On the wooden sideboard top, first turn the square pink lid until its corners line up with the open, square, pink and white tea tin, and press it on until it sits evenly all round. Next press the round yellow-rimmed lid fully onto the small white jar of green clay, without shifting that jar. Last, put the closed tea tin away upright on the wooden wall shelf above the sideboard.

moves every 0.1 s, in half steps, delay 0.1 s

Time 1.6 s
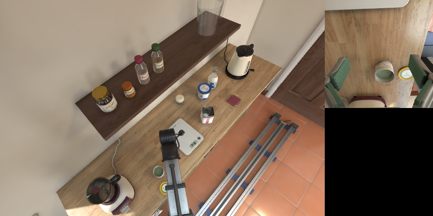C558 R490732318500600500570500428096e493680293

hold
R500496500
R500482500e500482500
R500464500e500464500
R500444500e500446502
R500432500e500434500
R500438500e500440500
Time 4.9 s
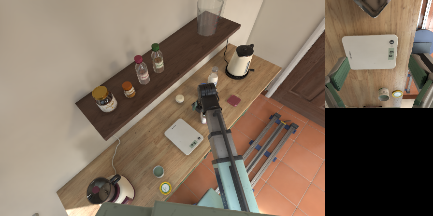C558 R546712372500600500570500428096e549659347

B570500501
B567500500
B564500500
B559500500
B554499500
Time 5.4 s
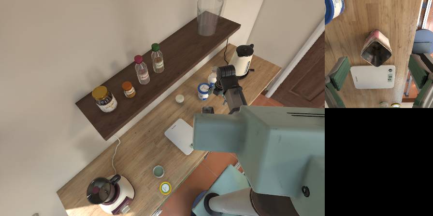C558 R569712394500600500570500429096e574659372

B548499500
B541500501
B533500501
B526500500
B518500500
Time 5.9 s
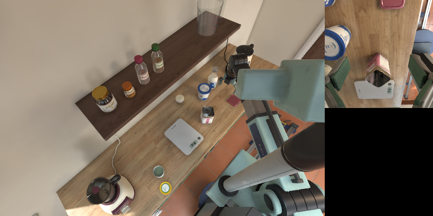C558 R584712410500600500570500429096e589659386

B510500500
hold
hold
hold
hold
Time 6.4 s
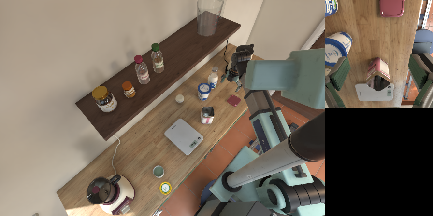C558 R587712412500600500570500429096e590659387

hold
R500516500
R500534500
R512562501
R526582503
R544598507
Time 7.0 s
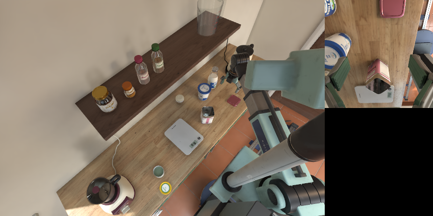C558 R588720412500600500570500429096e592666388

R553606508
R559610508
R561610509500502500500
R561604509
R561594509
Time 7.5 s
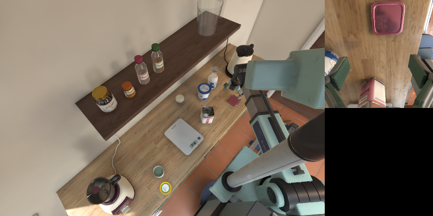C558 R599740414500600500570500428096e601684389

R551572508
R542548506
R524526505
R512512501
hold
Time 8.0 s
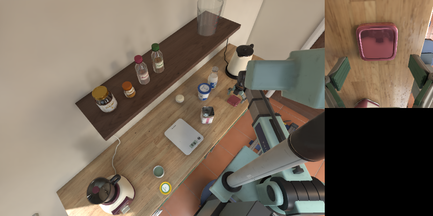C558 R607752415500600500569500428096e608692390

hold
hold
hold
R501514506
R503528512
R504542515
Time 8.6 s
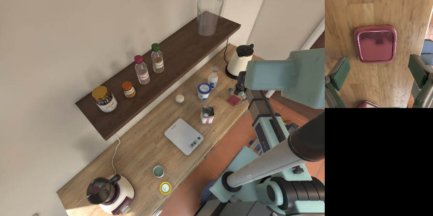C558 R608753415500600500569500428096e608694391

R503548512
R501546506
R500540502
R500526500
hold
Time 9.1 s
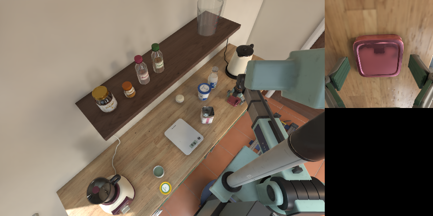C558 R608762417500600500569500428096e608701393

hold
R500502500500500500470
R500500500
hold
hold
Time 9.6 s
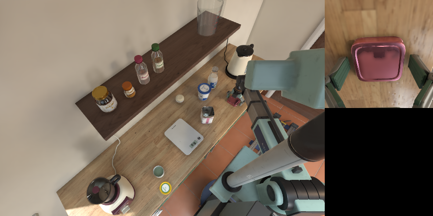C558 R608763417500600500569500428081e608702393

hold
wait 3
R496484498500494500500
R491464493500488500500
R478434484500478500500
R465412472500470500500
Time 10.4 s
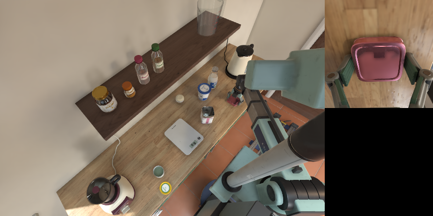C558 R607760417500600500572500431081e607698392

R448400458500464500500
R433398449500460500500
R420406439500458500500
R412412434500458500500
R409420430500458500500
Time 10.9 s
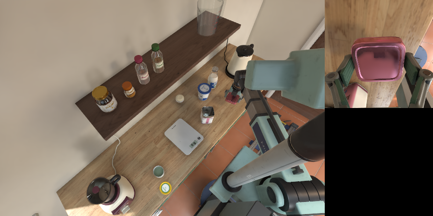C558 R596740408500600500587500451081e596681381

R405426428500458500500
R402438423500456502500
R398452421498456502500
R398470421498458502500
R401486425498462500500
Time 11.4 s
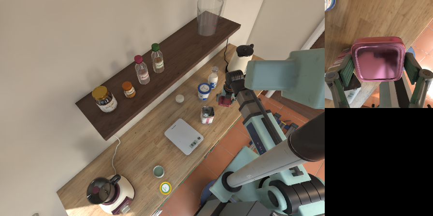C558 R576727393500600500598500480081e580671367

R420498439500470500500
R442502456500478502500
R467504474500486502500
hold
hold
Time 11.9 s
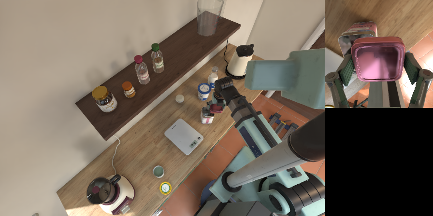C558 R563726382500600500600500498081e571671359

hold
hold
R484506500
R466514500
R452524501500498500500
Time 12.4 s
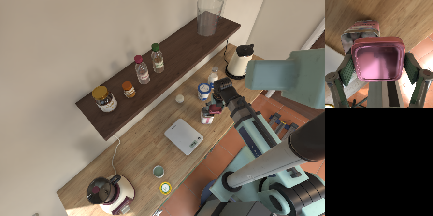C558 R559728382500600500600500498081e569672359

R447532502
R462534502
R478534502
R492528501
R498524500
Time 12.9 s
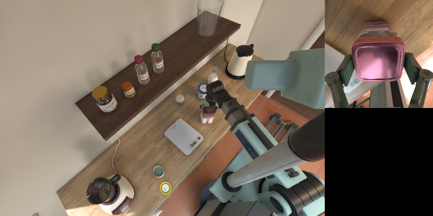C558 R553734382500600500600500499081e563677360

hold
R500508500
hold
hold
hold
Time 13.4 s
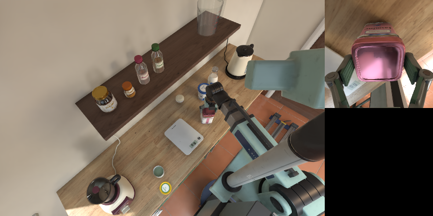C558 R553736382500600500600500499081e563679360

R500504500
R500510500
R500514500
R500514500
R500514498
R500514498
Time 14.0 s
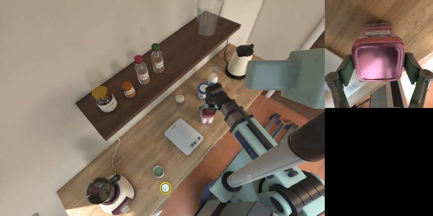C558 R553738382500600500600500499081e563681360

R500514500
R500518500
hold
hold
hold
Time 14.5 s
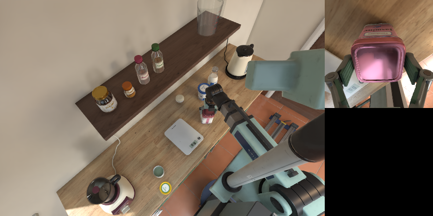C558 R553739382500600500600500499081e563682360

hold
R500504500
R500498500
R500492500
R500486500
hold
R500490500
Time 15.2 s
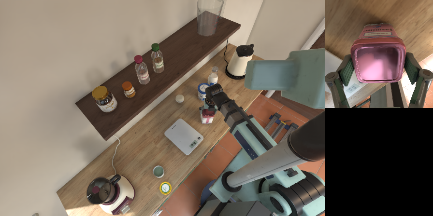C558 R553738382500600500600500499081e563681359

hold
hold
hold
R500504500
R500510500
R500510500
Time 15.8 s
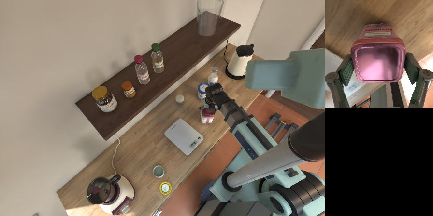C558 R553738382500600500600500499081e563681360

R500506500500500500515
hold
hold
hold
hold
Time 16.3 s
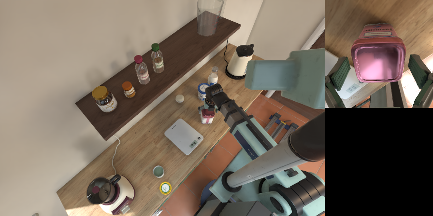C558 R553739382500600500600500499096e563681360

hold
R500484500
R498464498500498500500
R491438487500496500500
R477428471500492500500
R456448445500488500500
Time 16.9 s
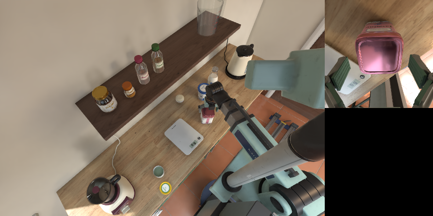C558 R552731381500600500600500501096e563675358

R436480421500484500500
R424506403500484500500
R419518397500484500500
R417520395498484500500
R417520395498482500500
